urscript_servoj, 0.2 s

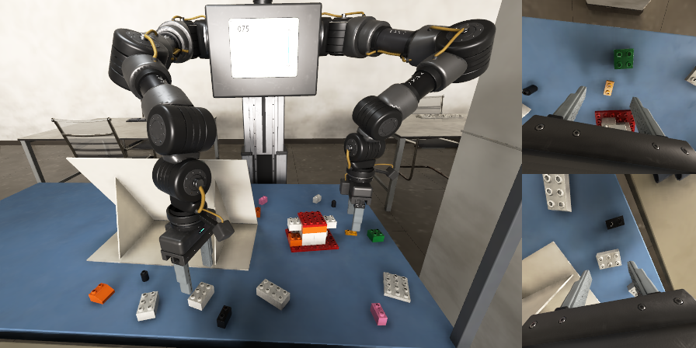R joints 80 5 -118 50 -61 10 -109, 621 -154 70, 0 0 -100, 93 -36 0, 62. L joints 80 31 -123 108 -56 -19 62, 417 236 55, 0 0 -100, 98 -21 0, 76. Torso joints 857. Base. Camera 996 -26 436, -92 1 -38, 2 100 -2
servoj([1.3928, 0.0937, -2.0601, 0.8702, -1.0620, 0.1733, -1.9036]) # right
rq_move(111) # right
servoj([1.4007, 0.5374, -2.1385, 1.8914, -0.9793, -0.3361, 1.0845]) # left
rq_move(80) # left
set_torso([0.857])
set_base([0.000, 0.000, 0.0000])

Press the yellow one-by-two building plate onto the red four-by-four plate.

servoj([1.3925, 0.0924, -2.0607, 0.8680, -1.0621, 0.1742, -1.9041]) # right
servoj([1.4009, 0.5367, -2.1384, 1.8915, -0.9799, -0.3363, 1.0863]) # left
set_base([0.000, 0.000, -0.0002])
